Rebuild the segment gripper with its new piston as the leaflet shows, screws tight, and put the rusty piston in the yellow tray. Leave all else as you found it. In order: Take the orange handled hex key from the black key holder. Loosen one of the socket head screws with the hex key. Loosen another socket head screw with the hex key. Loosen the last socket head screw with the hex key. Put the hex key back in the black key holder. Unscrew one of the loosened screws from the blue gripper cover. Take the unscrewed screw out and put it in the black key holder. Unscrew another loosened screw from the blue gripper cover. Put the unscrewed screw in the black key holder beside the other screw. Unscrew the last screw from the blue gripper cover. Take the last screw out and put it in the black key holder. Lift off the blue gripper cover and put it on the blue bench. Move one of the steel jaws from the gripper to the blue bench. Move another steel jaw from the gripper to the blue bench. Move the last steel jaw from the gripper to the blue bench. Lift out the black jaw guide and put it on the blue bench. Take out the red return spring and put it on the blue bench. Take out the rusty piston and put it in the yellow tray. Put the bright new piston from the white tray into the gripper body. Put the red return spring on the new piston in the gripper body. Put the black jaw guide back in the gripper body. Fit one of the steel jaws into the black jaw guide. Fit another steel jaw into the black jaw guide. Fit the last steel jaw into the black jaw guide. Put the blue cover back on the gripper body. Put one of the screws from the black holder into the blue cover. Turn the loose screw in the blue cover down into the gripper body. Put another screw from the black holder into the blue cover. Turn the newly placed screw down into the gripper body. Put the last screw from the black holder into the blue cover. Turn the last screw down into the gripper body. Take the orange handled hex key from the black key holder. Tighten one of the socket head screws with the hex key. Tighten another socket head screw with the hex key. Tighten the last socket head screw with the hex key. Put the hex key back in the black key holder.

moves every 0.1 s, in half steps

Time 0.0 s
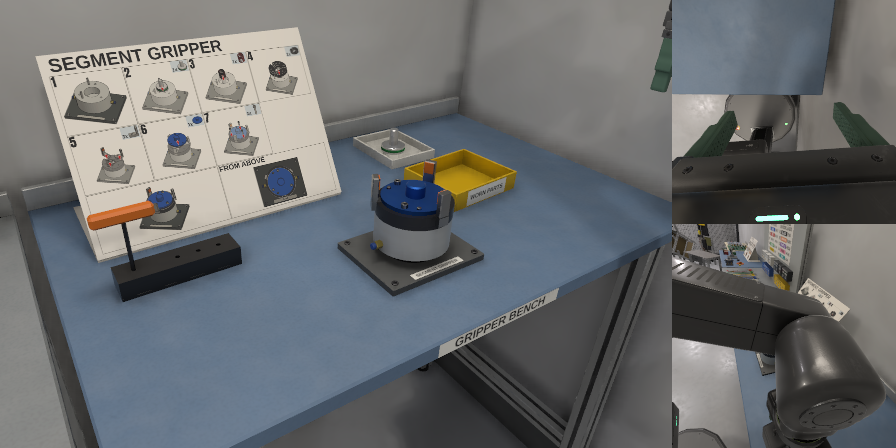C530 R628557452500600500579500561110e636467365

R500498497
R488494486
R474484467
R458474446
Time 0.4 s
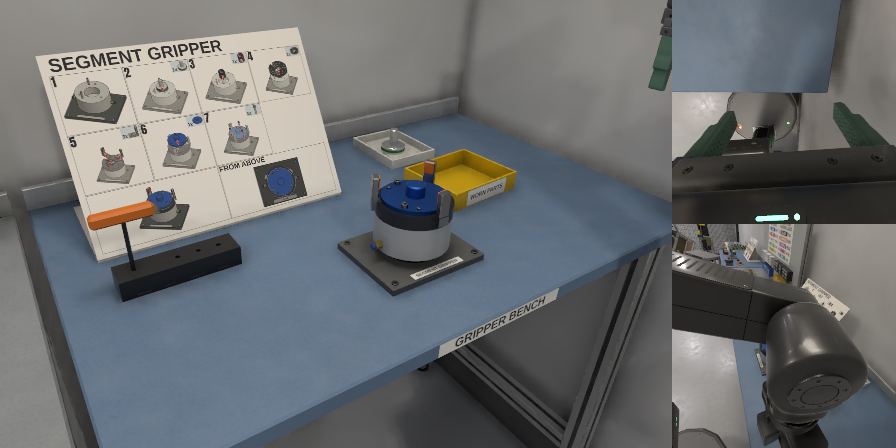C530 R625555448500600500579500561110e636466362

R444468431
R439464422
R438462420
R440462421
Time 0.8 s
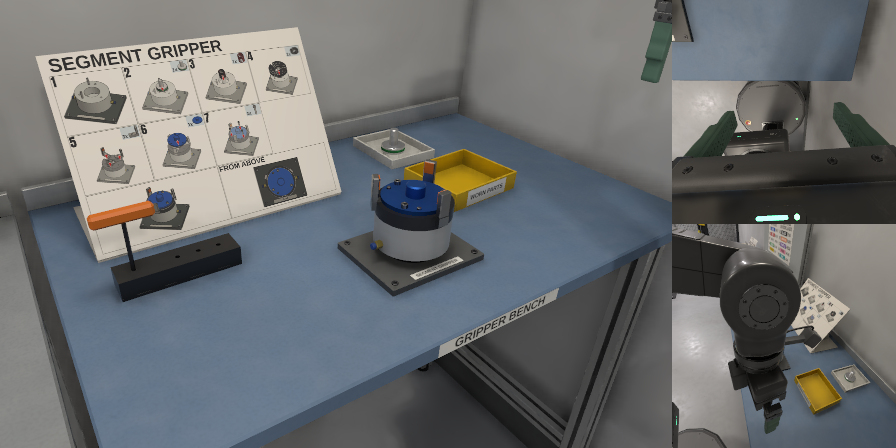C530 R612547431500600501579499561110e639464348

R440462421
R440462421
R437462424
R436464425
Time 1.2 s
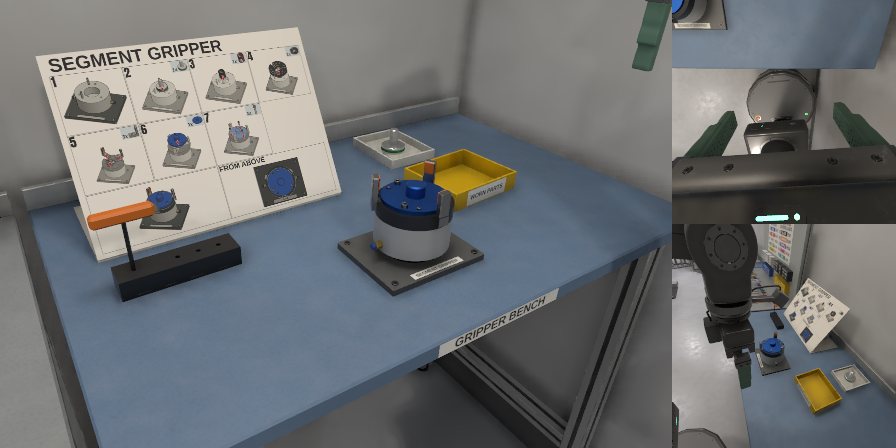C530 R599539415501600501579499561110e645464338

R434466424
R434466421
R436464420
R437462421
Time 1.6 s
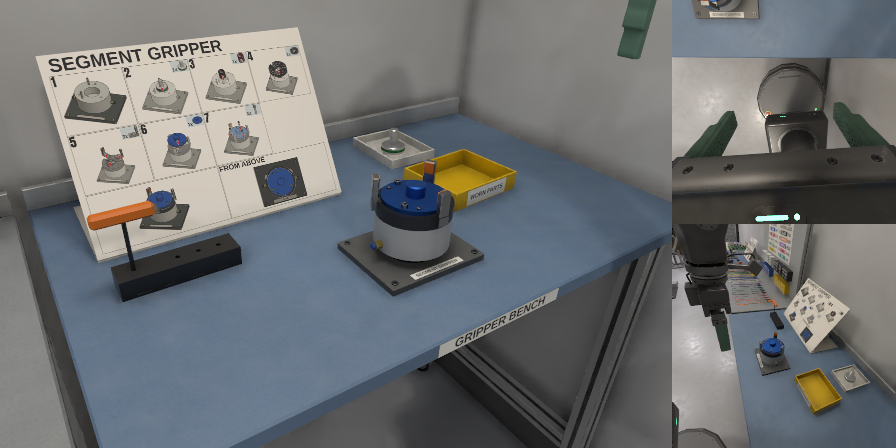C530 R585532398501600501579499561110e651464335

R436462425
R443468438
R459476453
R478486474
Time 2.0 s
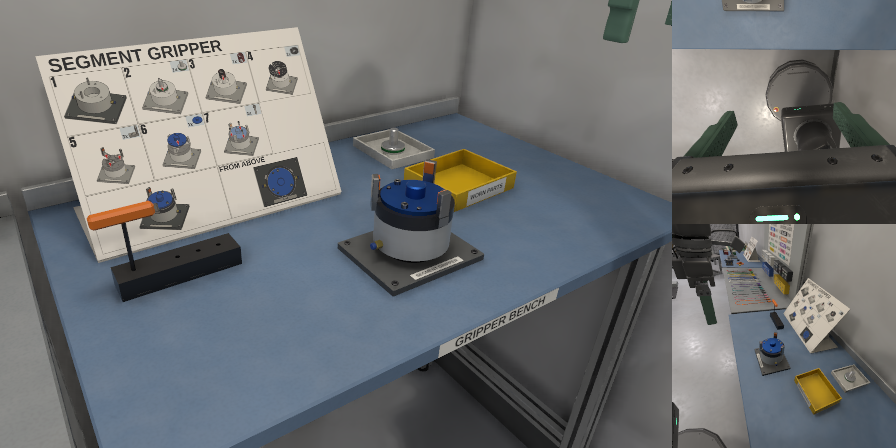C530 R575526386501600501579499561110e653465336

R490494490
hold
hold
hold
B503503499
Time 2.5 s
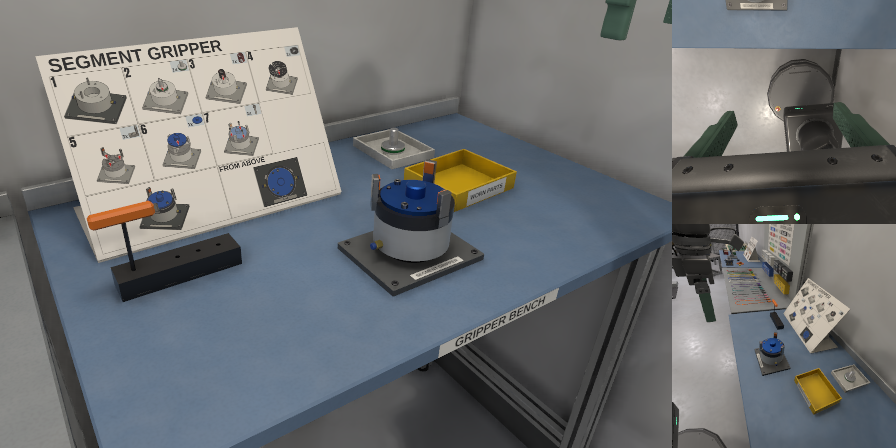C530 R574525385500600500579500561110e653465337

B512511495
B524522490
B535531485
B540535483
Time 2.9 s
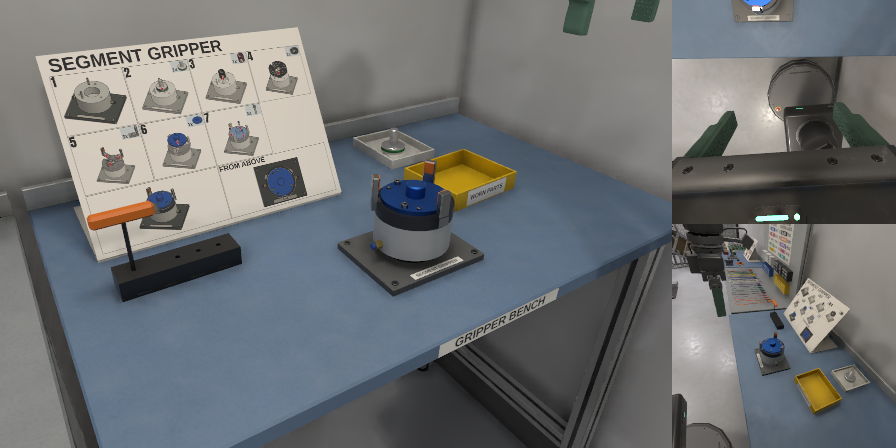C530 R564525389500600500581500559110e641465339

B541536483
B538534484
B531528487
B521518491
